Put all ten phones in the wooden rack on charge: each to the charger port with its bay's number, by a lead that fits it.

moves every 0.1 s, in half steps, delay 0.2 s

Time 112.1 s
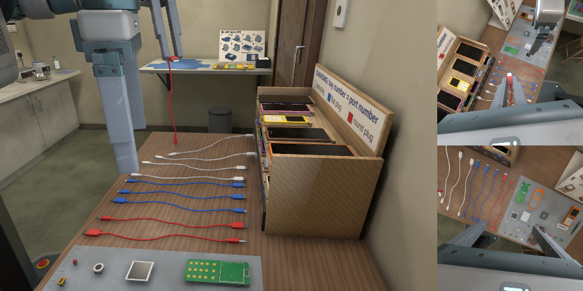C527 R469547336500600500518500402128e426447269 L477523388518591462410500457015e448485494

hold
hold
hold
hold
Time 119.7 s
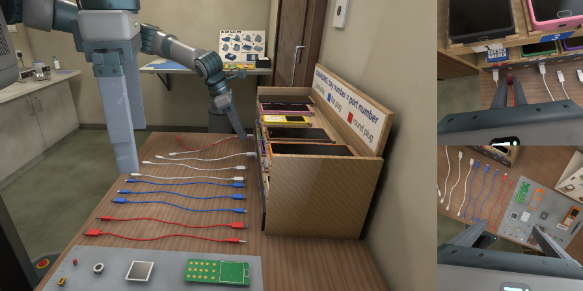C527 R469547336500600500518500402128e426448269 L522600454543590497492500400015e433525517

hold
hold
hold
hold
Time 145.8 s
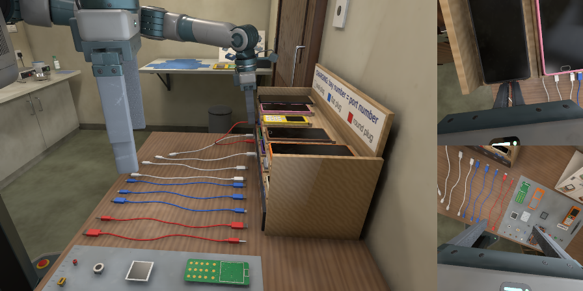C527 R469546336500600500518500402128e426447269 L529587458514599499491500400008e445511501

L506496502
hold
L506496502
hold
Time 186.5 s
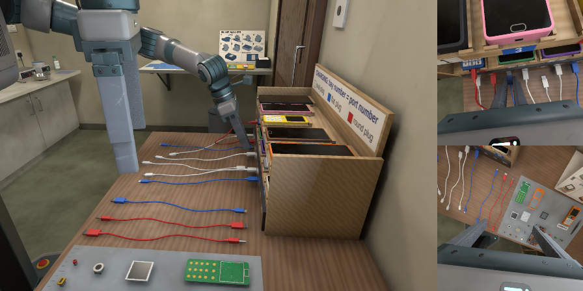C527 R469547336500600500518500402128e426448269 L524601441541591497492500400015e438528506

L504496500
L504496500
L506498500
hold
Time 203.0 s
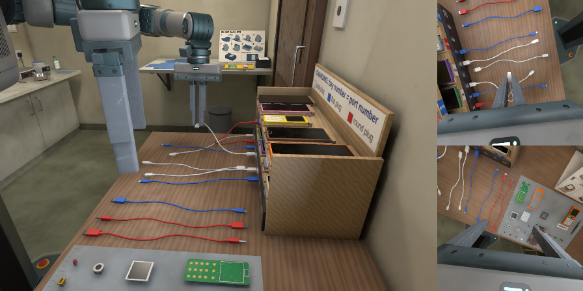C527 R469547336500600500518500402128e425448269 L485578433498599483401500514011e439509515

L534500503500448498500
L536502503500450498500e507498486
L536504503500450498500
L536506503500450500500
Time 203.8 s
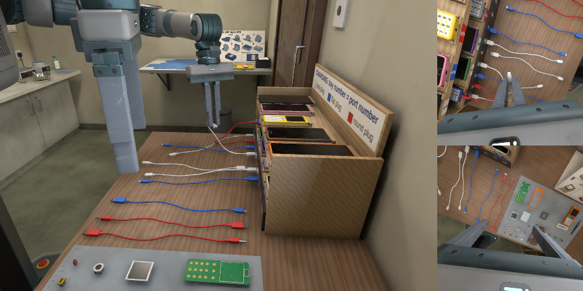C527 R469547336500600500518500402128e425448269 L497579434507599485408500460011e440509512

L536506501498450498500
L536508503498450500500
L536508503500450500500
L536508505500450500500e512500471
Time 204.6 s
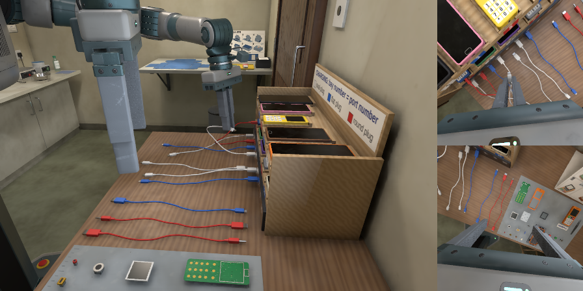C527 R469547336500600500518500402128e426448269 L509582434514599491442500418011e443511505

L539512509498450500500
L538512507500452500500
L536510507500456500500
L528508504500464498500
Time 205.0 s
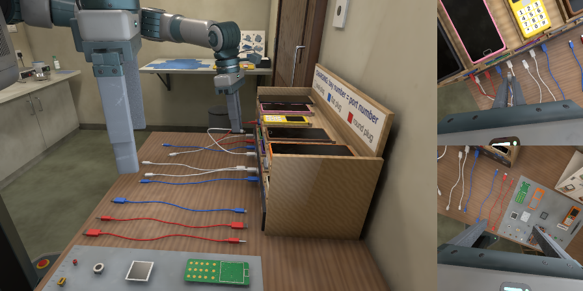C527 R469547336500600500518500402128e426448269 L515584435516599494467500406011e445512500

L522506504500472498500
L518506503
L516504501
L512502501500496500500
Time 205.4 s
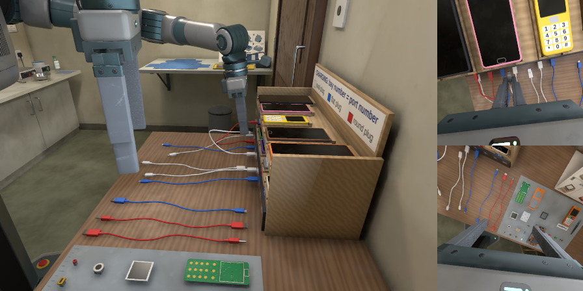C527 R469547336500600500518500402128e426448269 L521586435516599498488500401011e446513495

L510500501
hold
hold
hold
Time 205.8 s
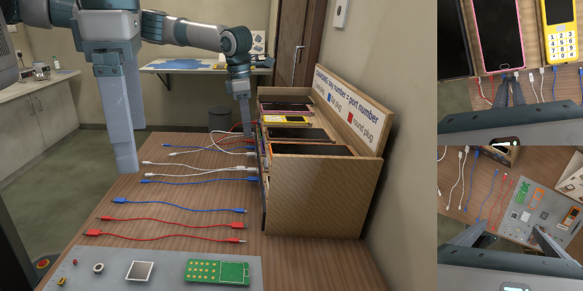C527 R469547336500600500518500402128e426448269 L523587435517599498491500400011e447513493

hold
L500496502
L502496502
L506496502
L506498502
hold
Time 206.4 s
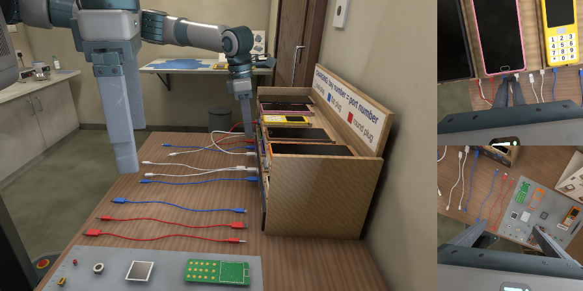C527 R469547336500600500518500402128e426448269 L524586435517599498492500400011e447513492

L504498502
L502498502
L502498500
L502498500
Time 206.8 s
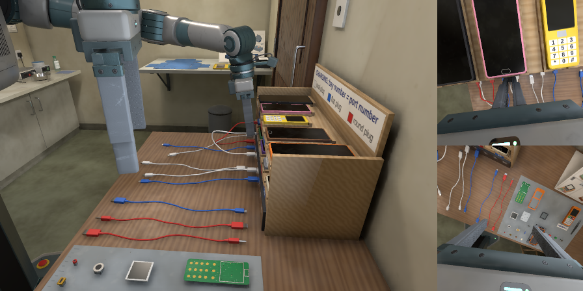C527 R469547336500600500518500402128e426448269 L525587436516599498491500400011e447513491

L502498500
L502498500
L502498502
L504498502
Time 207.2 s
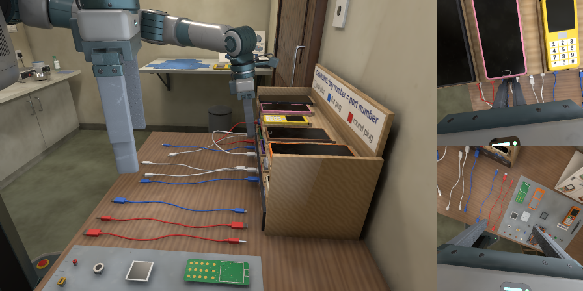C527 R469547336500600500518500402128e426448269 L526587435516599498492500400011e448513490

hold
L504496502
L504496502
L506496502
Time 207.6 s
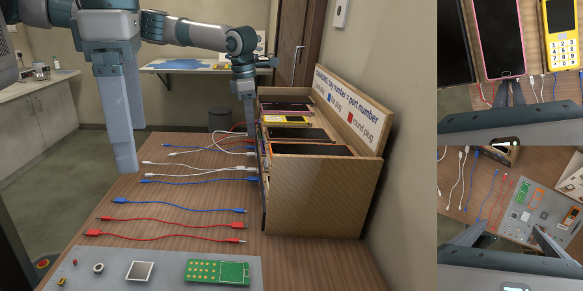C527 R469546336500600500518500402128e426448269 L526587435516599498491500400011e448513490

hold
L506498502
L506496502
L508496501
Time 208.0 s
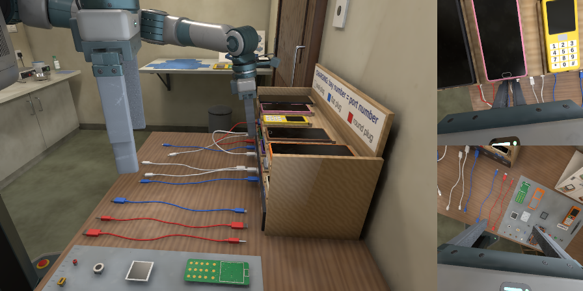C527 R469546336500600500518500402128e426448269 L526586435516599498491500400011e448513489

L508496501
hold
L506496500
L508498501
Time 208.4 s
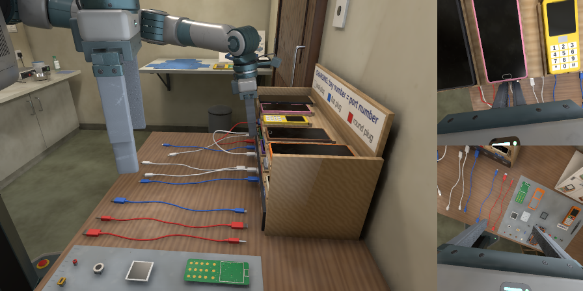C527 R469547336500600500518500402128e426448269 L527587435516599498491500400011e448513488

hold
L510498501
L498498502500500498500
hold
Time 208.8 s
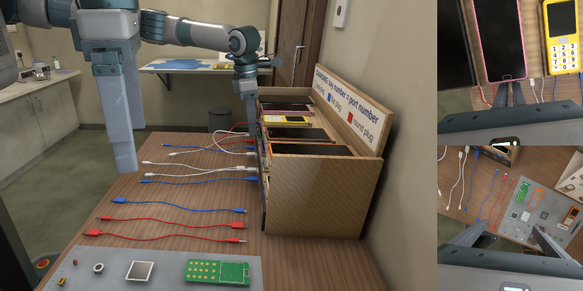C527 R469546336500600500518500402128e426448269 L527586435515599499492500400011e448513487

hold
hold
hold
hold
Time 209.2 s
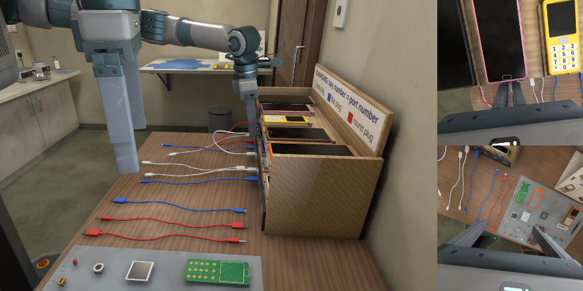C527 R469547336500600500518500402128e426448269 L527586435515599499492500400011e448513488

L498498500498500498500
L496498500
hold
L494498502
hold
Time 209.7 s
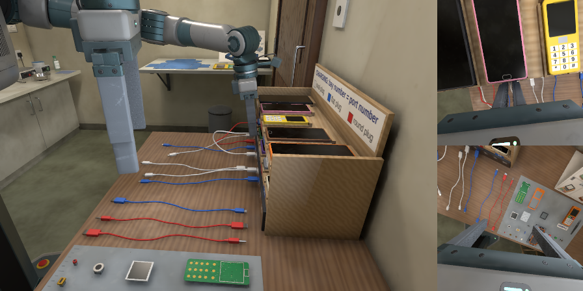C527 R469547336500600500518500402128e426448269 L527587435516599498492500400011e448513489

hold
hold
hold
L496498502
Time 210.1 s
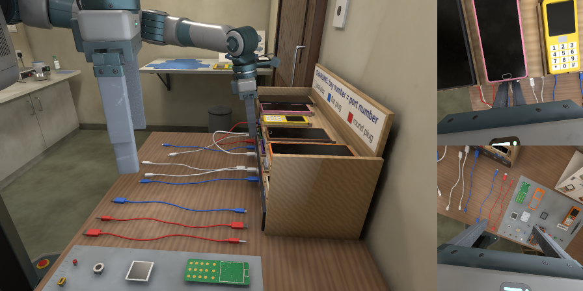C527 R469547336500600500518500402128e426448269 L527587435517599498492499400011e448514489

hold
hold
L496498502500500500514
L496498502500500500513
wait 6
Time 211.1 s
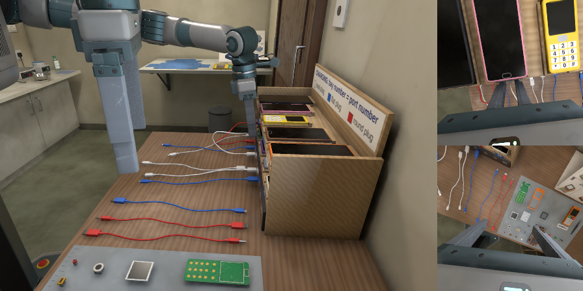C527 R469547336500600500518500402128e426448269 L527587435517599498492499400024e448514489

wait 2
L486478503
L474458504500502500500
L459444509500512500500
L446440518500524500500
L438442529500536500500
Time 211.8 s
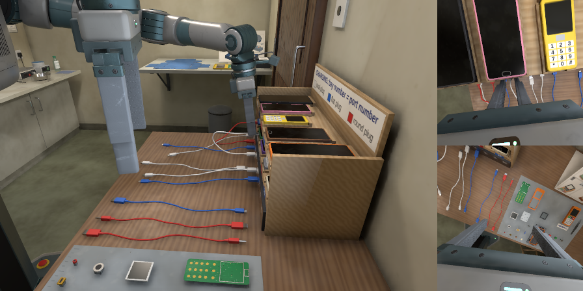C527 R469547336500600500518500402128e426448269 L526585435517599498491500400024e447513491

L432444545500544500500
L429452559500548500500
L427456567500548500500e459478597
L427462569500548500500
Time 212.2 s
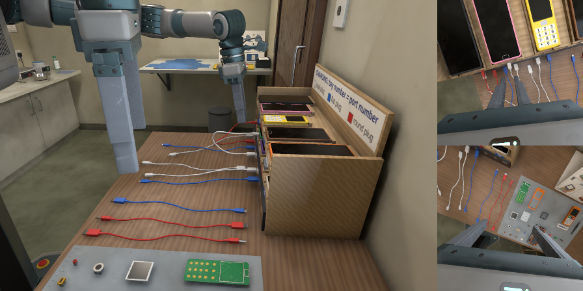C527 R469547336500600500518500402128e426448269 L517576439517598496476500403024e445509502

L431464569500548500500
L435468563500548500500
L441472560500550502500
L444474556500550502500
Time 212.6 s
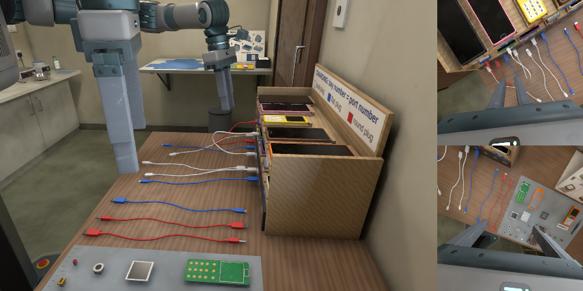C527 R469547336500600500518500402128e425448269 L507569449516598492452501412024e438506518

L448474556500548502500
L448474556498548500500
L448476554498548500500
L448478552498548500500e456488551
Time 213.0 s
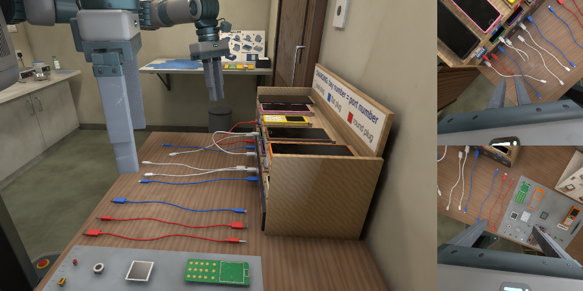C527 R469547336500600500518500402128e425448269 L498565458513598488431500428024e431504528

L448480550498548500500
L452480551498548500500
L454482549498548500500
L458482551498548500500
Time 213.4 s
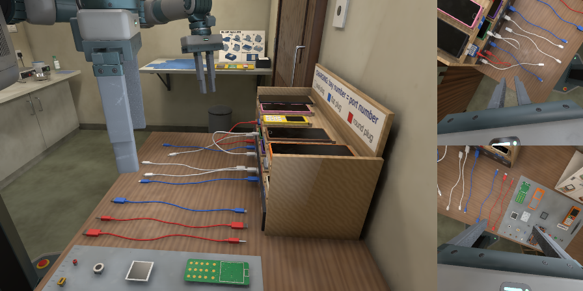C527 R469546336500600500518500402128e426448269 L490562466510598484415500448024e423502537

L460482551500548500500
L460484549500548500500
L462486547500548500500
L467488544498546500500
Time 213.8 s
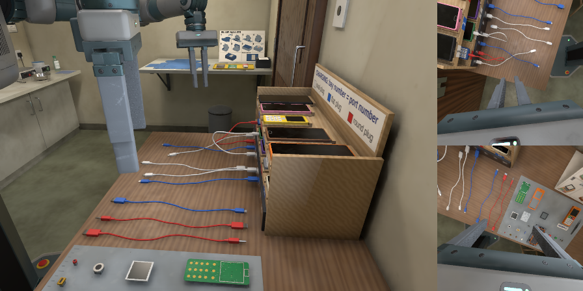C527 R469547336500600500518500402128e426447269 L484559474506598481404500471024e417502544

L471490542498542500500
L477494534498534500500
L484496527500526500500
L489498515500516500500
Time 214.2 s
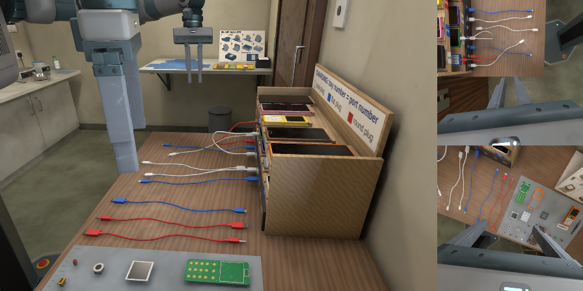C527 R469546336500600500518500402128e426447269 L479558481501598480400500496024e412501548

hold
L496498504500504500500
hold
hold
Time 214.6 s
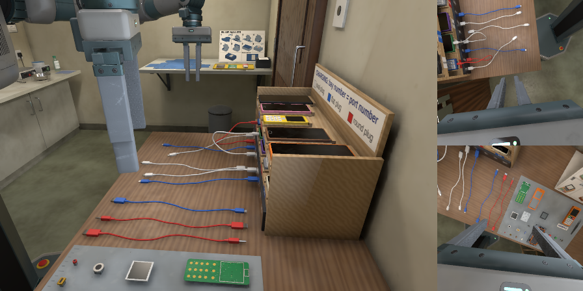C527 R469546336500600500518500402128e426447269 L477557484499598479400500508024e410501549

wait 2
R498498498
R498498494500502500500
R499496484498504498500
R500496476498506496500
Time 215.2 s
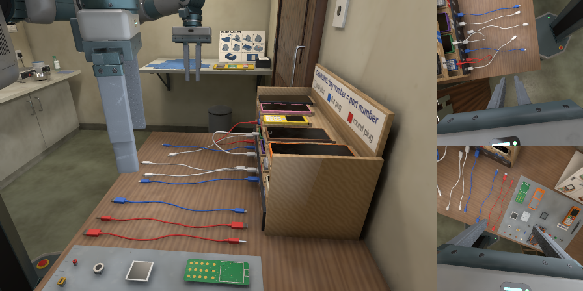C527 R469546336500600500518500402128e426447269 L477557485499598479400500509024e410501549

R501494466498508496500
R499494456496510496500
R500494446496512494500
R499496438496514494500e460514469
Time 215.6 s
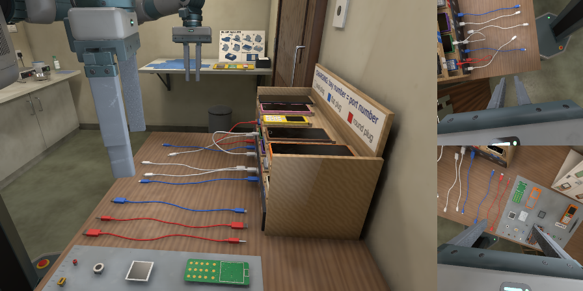C527 R469546332502600500515499401128e424448267 L477557485499598479400500509024e410501549

R497498432496516494500 L498500500
R496500425494518494500
R494502423494520494500e449530460
R490506421497522492500 L498498500e502496498
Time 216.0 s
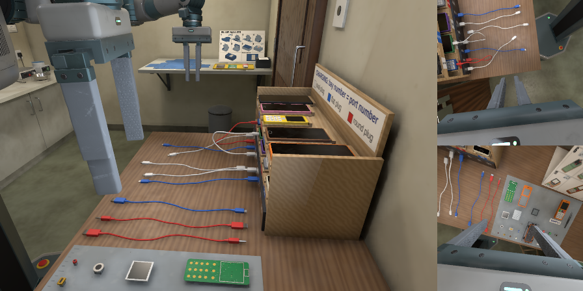C527 R470546322505600498507497400128e417451261 L477557484498598479400500509024e410501549

R488512423497522492500
R486518425498522494500e445552456
R483526429498522494500
R483530435498522494500e451568462
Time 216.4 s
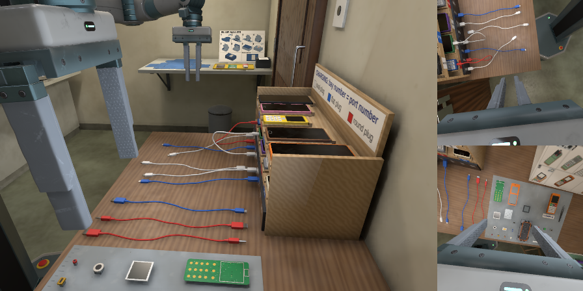C527 R468547310508600496496496400128e408458254 L477557484499598479400500509024e410501549

R482536445498522494500
R481542454500520496500
R483550465502518496500
R486554477502516496500
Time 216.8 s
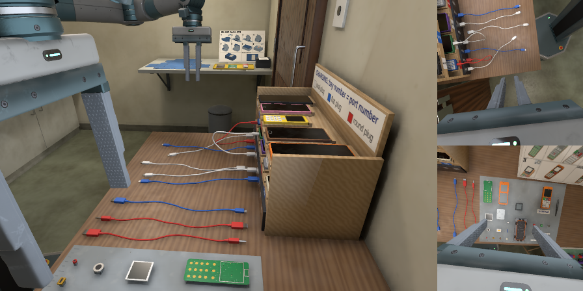C527 R466552300511599495484496401128e399469247 L477557484499598479400500509024e410501549

R491556491502514496500e487600485
R494558506502512496500
R499558518504510496500e506614498 Le500502498
R504556530504506496500e516620507
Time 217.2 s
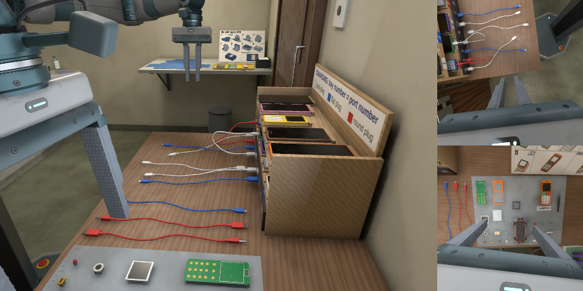C527 R465561297512599496475499403128e394485243 L477557484499598479400500509024e410501549

R513554545504504494500e527626514
R519552562504500494500e544632525
R527544574503498492500e556622534
R532534583503496492500e563610541
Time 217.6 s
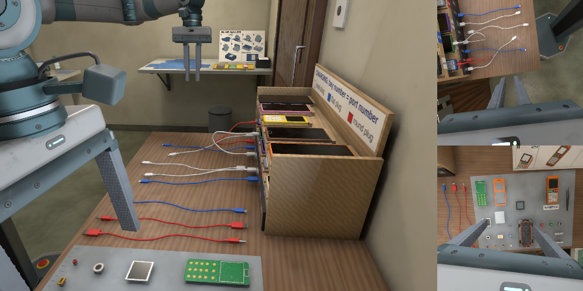C527 R466570301514599498472502404128e395500243 L477557484499598479400500509024e410501549

R535526589501494490500e571596547
R537520593501492490500e576584554
R539512595499490488500e580572558
R541504595499490488500e584560562
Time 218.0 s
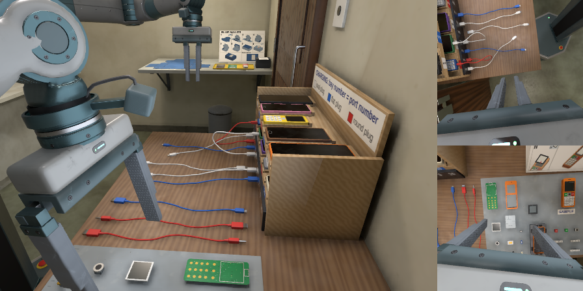C527 R471576313518598499474504404128e404518248 L477557484499598480400500509024e410501549

R541496595497490486500e583550564
R541488595497490486500e583540564
R537482591495490486500
R536478587495488486500e579522564
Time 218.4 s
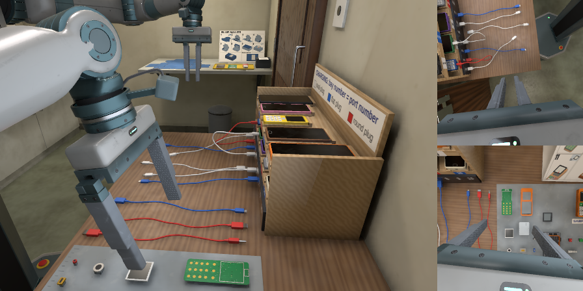C527 R478577328524597499479504402128e416528257 L477557484499598480400500509024e410501549

R532476583495488486500
R530474576495490486500e568504557
R527472570495490486500
R523472562495492486500e557494548
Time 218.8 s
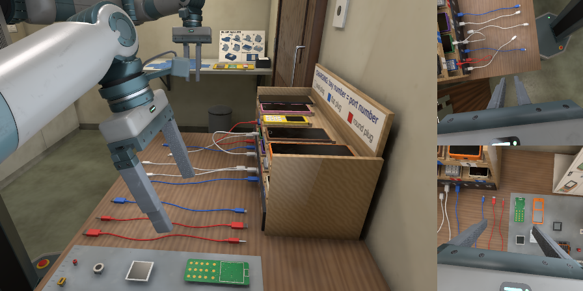C527 R484574341531595498485503401128e428532267 L477557484498598479400500509024e410501549

R520474556497492488500
R516476547497494490500
R513478539497494490500e534494533
R510482531
